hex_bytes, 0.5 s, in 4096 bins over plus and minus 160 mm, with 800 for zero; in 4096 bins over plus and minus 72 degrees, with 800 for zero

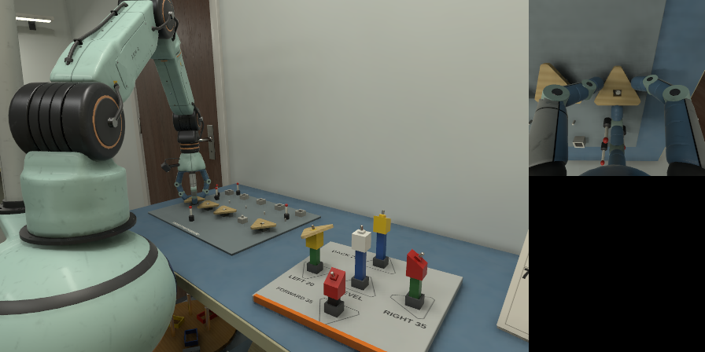R -243 318 1079, 0 100 -1, -23 1 97, 42, tips 0 -28 147, 26 15 147, -25 15 147. Base. Camera 348, -1 23 97, 100 4 0

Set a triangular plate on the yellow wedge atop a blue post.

800800800800800800D338008477E77797AE7CB86A7B77D0800800800
